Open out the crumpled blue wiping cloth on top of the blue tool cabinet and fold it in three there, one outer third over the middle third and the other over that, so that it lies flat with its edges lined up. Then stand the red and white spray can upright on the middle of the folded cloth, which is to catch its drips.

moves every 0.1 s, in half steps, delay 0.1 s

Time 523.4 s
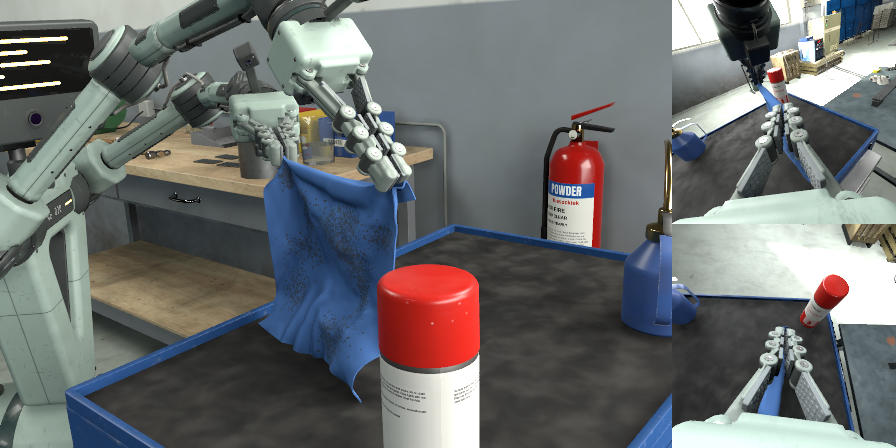C515 R508530399540570441417500444002e427508496 L482532440521518404402500478002e435528576

R526526517 L524526516504500502500
R524526516501500502500 L523526514506500500500
R526526517 L524526516506500500500
R526528517 L526526517506498500500
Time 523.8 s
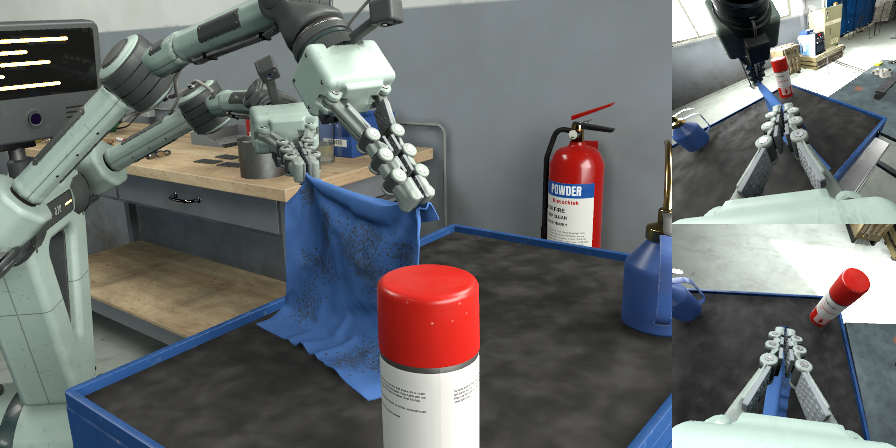C515 R514536403539571442418499443002e430511497 L488537443521521405402500478002e437532578

R527530519 L526528517507498502500
R526530517 L526530517508498503500
R527530516503500500500 L526530517508500503500
R527530516 L529530517508500501500
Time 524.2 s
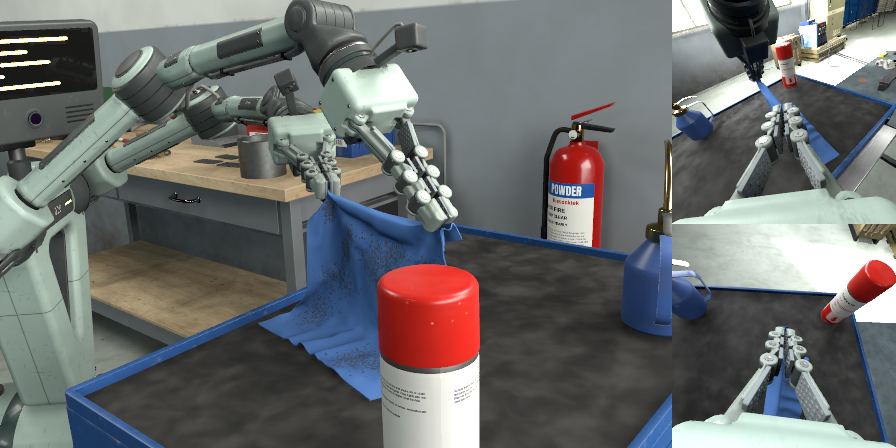C515 R519542407539571442418499443002e433516498 L493544447522527406403499477002e439535578

R524532516 L527532516508498501500
R526532517 L526532514507498502500
R527532519 L524530516507498502500
R527532519501500502500 L526532517510500502500
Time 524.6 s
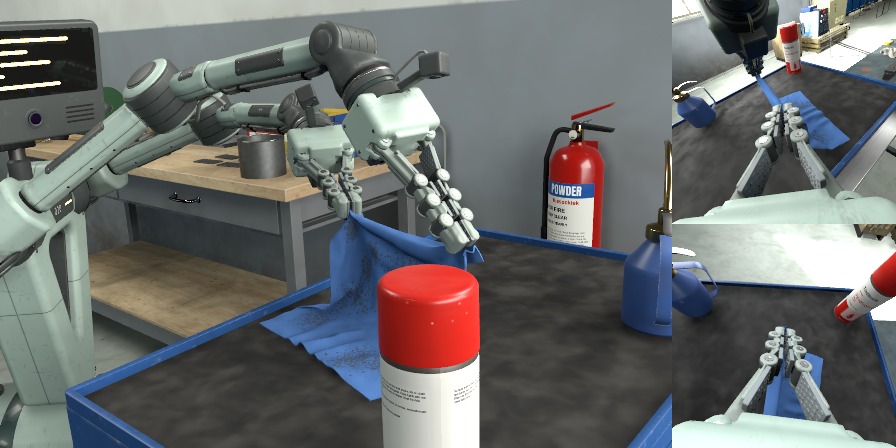C515 R525549411539572443417500444002e436520499 L499551451522532408403499477002e440538578

R526532517 L526530517510500502500
R524530516 L526530514507498502500
R523530514 L523530514506498500500
R523526517 L523528514506498500500
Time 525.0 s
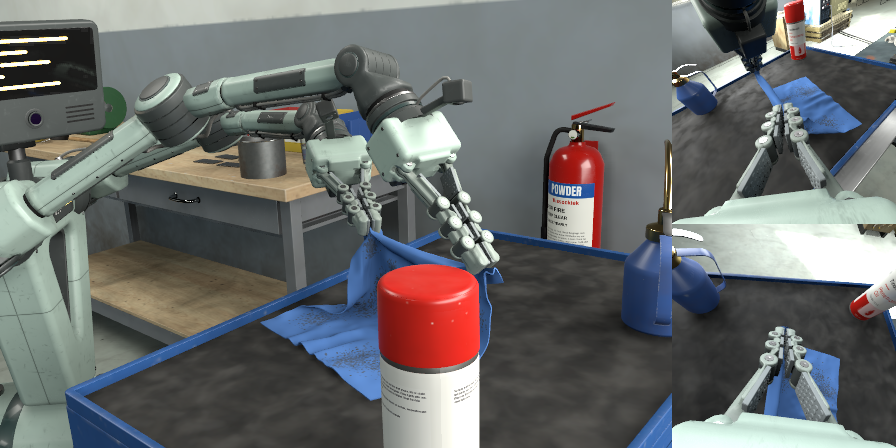C515 R531556415538573443417500444002e439525499 L505558454522538410403499476002e441541577

R522528516501500502500 L524526516504498502500
R524528516 L522526516504500502500
R524530516 L524526516506500500500
R524528516 L524526516507498502500
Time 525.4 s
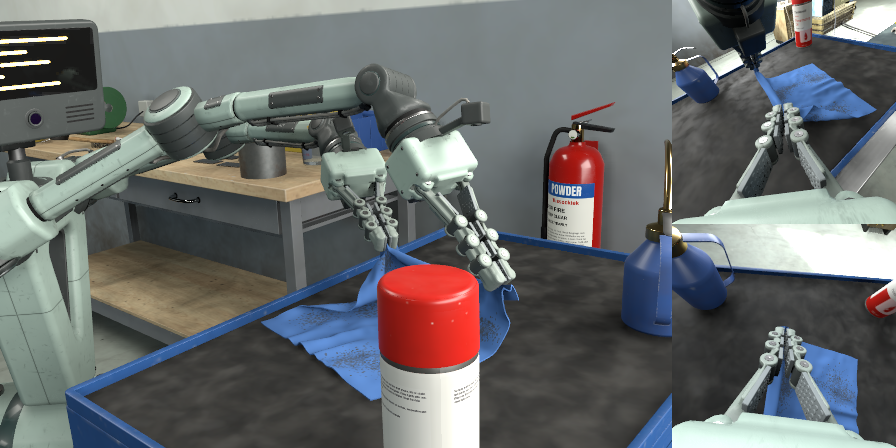C515 R536563418538573443417499444002e442530498 L510563458522541412403500476002e442545576

R524526516 L524528516507498502500
R523528514503498500500 L524528516
R523528514 L523526514504500502500
R520524514500500500500 L521524511504500502500
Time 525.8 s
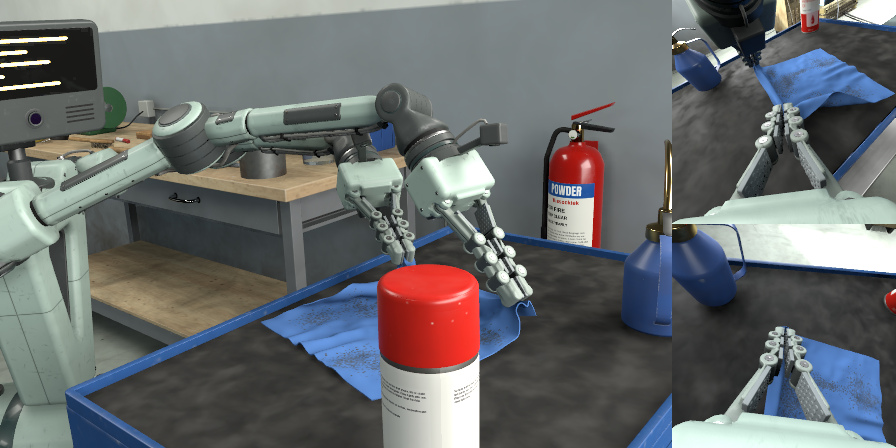C515 R542569422538574444418500443002e444535496 L516570462522545414403499475002e442549573

R518522514 L516520510503498500500
R516520512 L515520511503498500500
R514518509 L515520511503500500500
R510510505 L508512506
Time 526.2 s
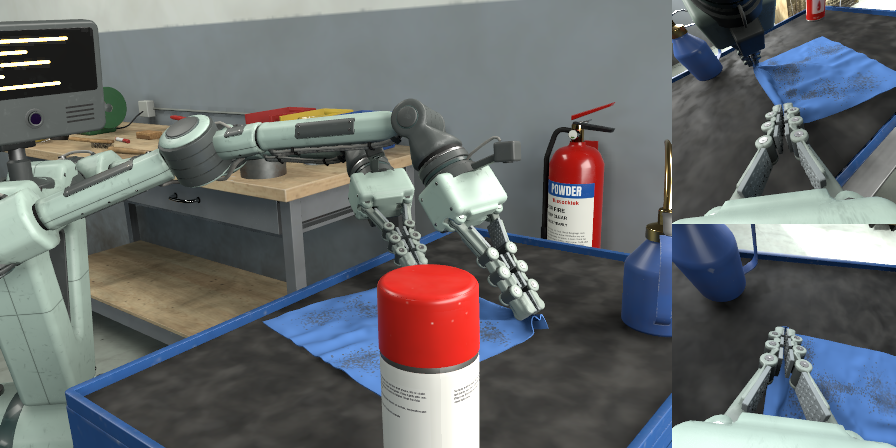C515 R545574425538574444417499444002e446539495 L520574464522548415403499474002e442552571

R503504503
hold
R500500500 L500500500
hold
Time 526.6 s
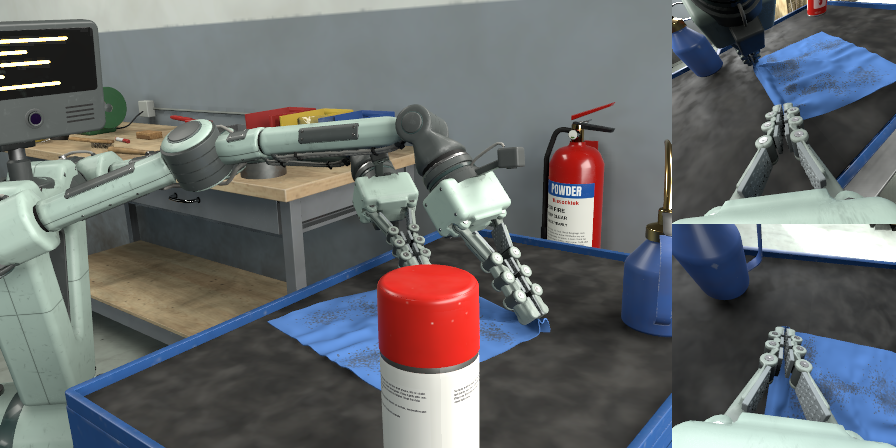C515 R546575425538574444417500444002e446540495 L520575465522548415403500475002e442552571

hold
hold
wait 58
R500504500 L500506500500496500500
R500508500 L500510500500492500500
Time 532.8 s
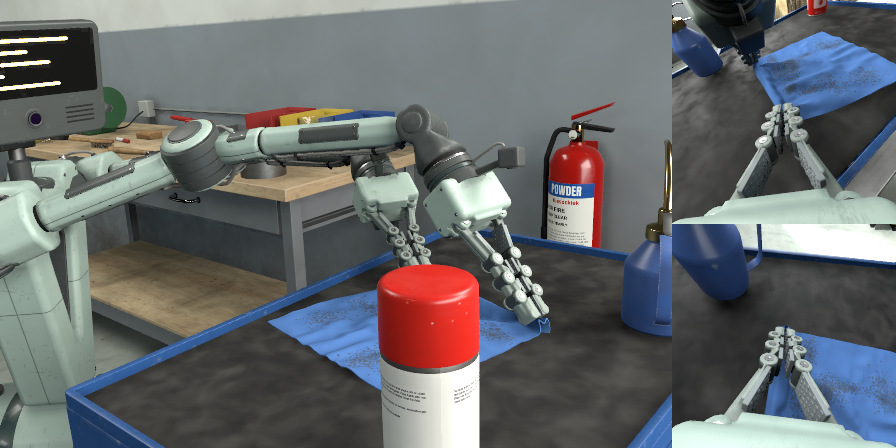C515 R546575425538574444417500444002e446540495 L520575464523548415403500474002e442552572

R500508500
hold
hold
hold
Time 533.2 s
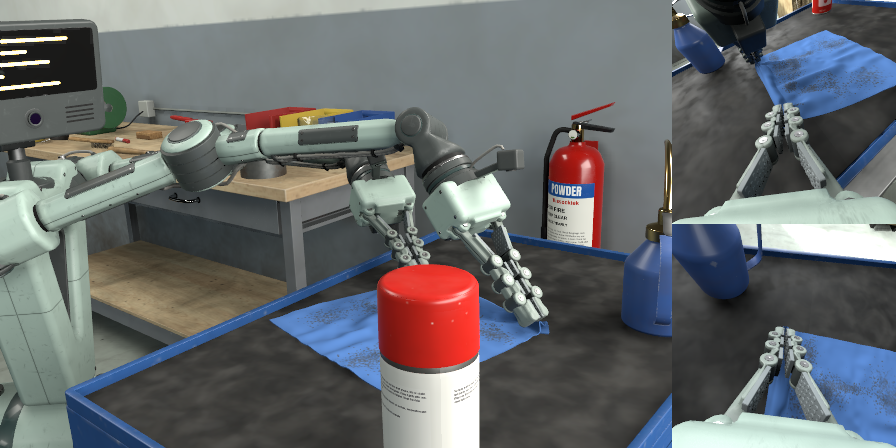C515 R546575425538573444418500443002e446540496 L520576465525548416404500471002e442551574

hold
hold
R507504502501500502530 L507502502500498500532
R512504508 L514502504500496500500
R515504508500500500500 L518502505501496502500
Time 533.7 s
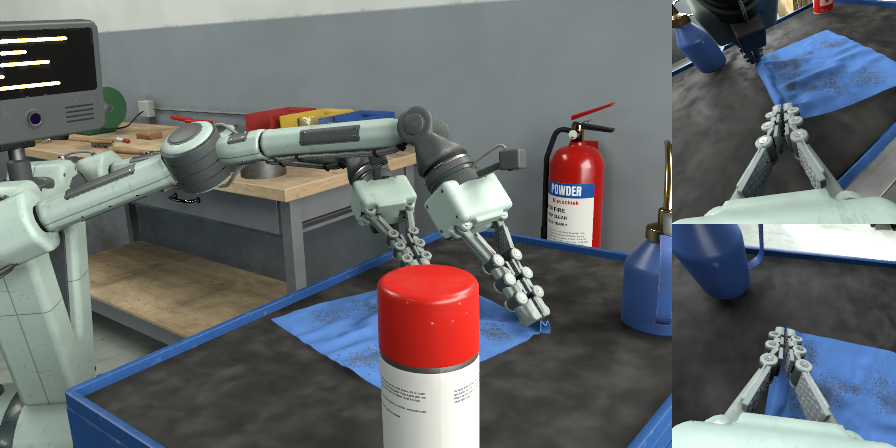C515 R547575426538574444417500444002e446540495 L521576465526548416405500470002e442551573

R516504510 L515502505501496502500
L510500502
hold
hold
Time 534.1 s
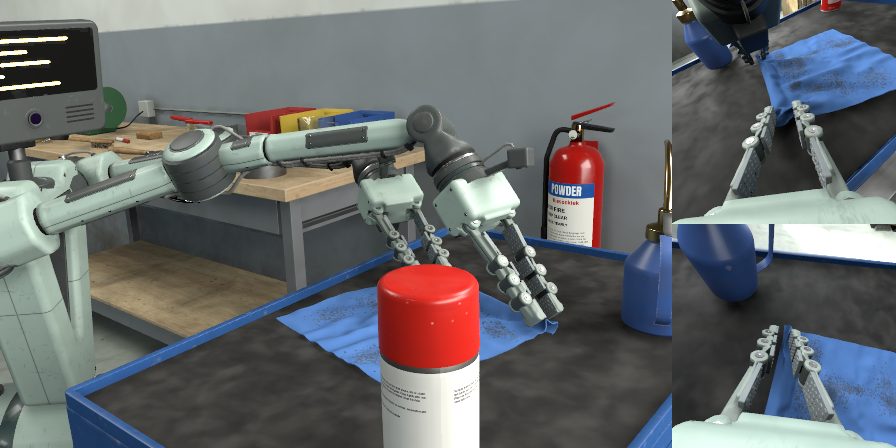C515 R549575427538574444418500443031e447543492 L524576466528548417405499468034e442552571

L500502500
hold
hold
hold
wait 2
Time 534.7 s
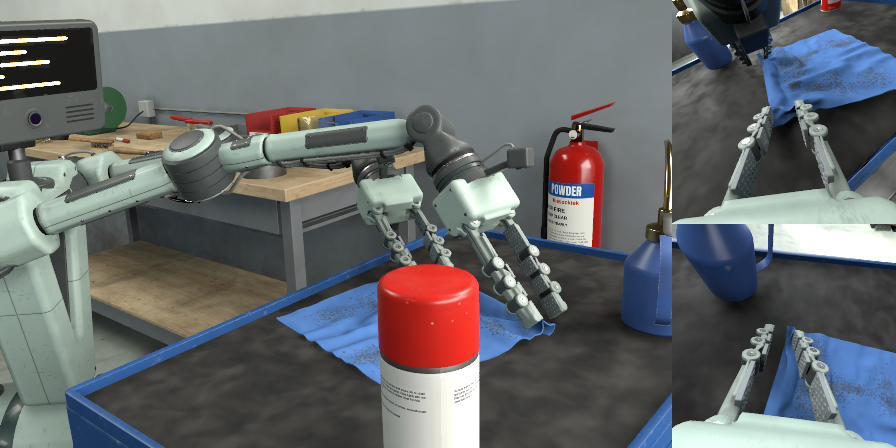C515 R549575427538574444418500443032e447543492 L524576466528548417405499468034e442552572

L502502499
hold
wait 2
R500482500 L500482503499498498500
R497460500 L494462505496496498500e500464524
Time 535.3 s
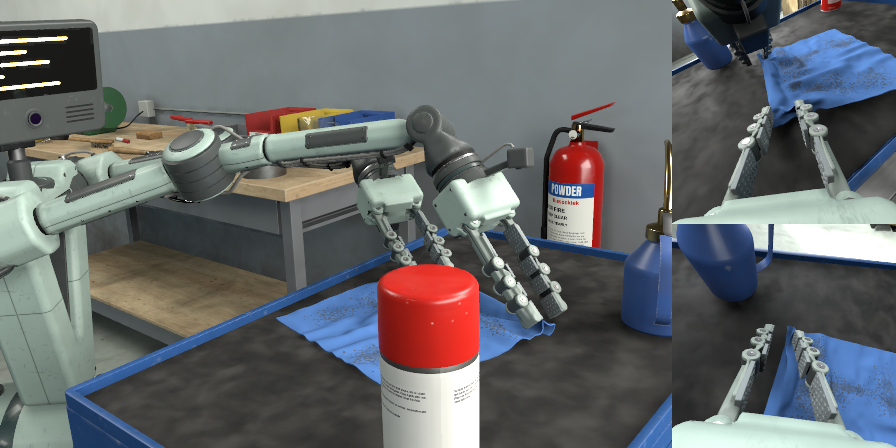C515 R549575427538574444418499443032e447542491 L524576466528548417405499468034e442551572

R481448493 L480458504497496500500e498452534
R464452486 L464470502500496500500e497452540
R457454484e479448534 L460476500500496500500
R457458482e477450525 L460480500
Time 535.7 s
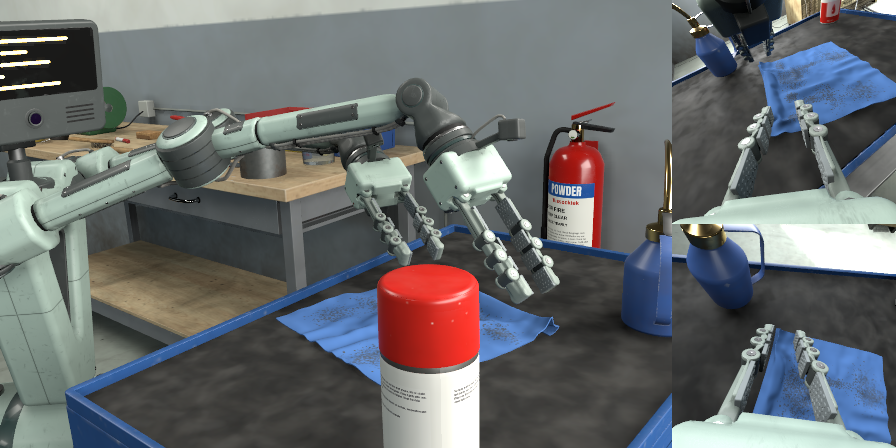C515 R545566426538574444418500443032e445537493 L519569466531546417406500465034e442543578

R457454482 L459478499500498500500
R456456480 L459480499500496500500
R456456480 L459478499
R460460482 L463480500500498500500
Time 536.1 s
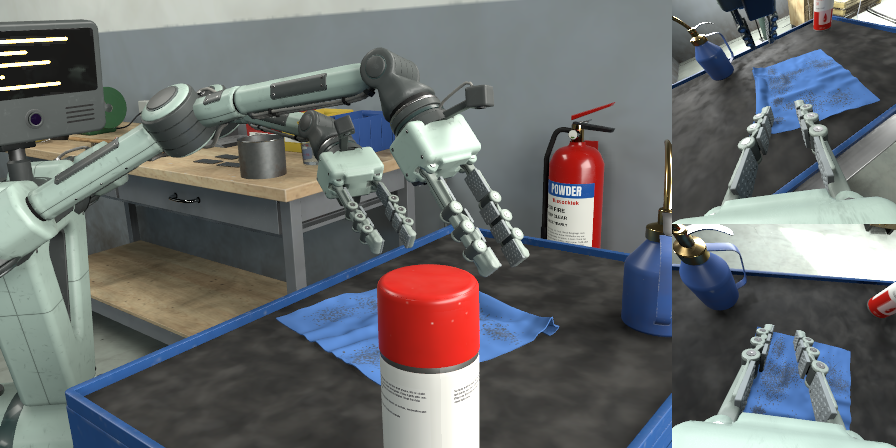C515 R534555421538574444418500443032e439524499 L509564466533546418407500462034e438530585

R475476490 L477488501
R492492497
hold
hold
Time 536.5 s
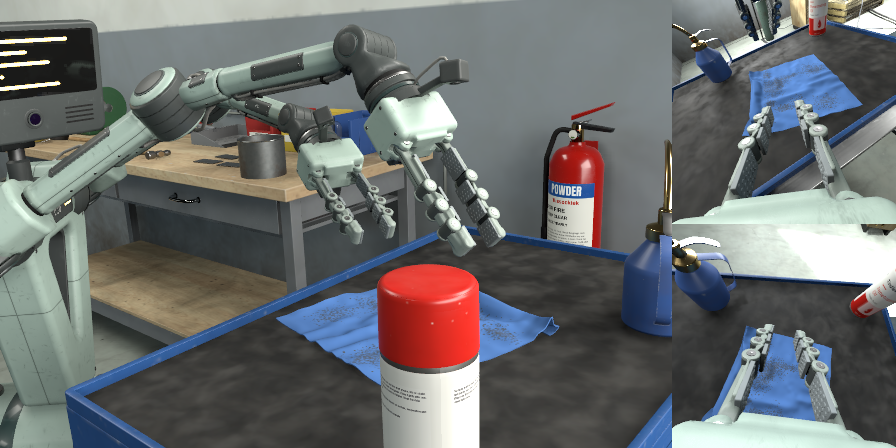C515 R530550419538574444418500443032e437522500 L505562466534546418408500461034e436527586

hold
hold
L500500500
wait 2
R484512485505502503495 L481502482501498502493
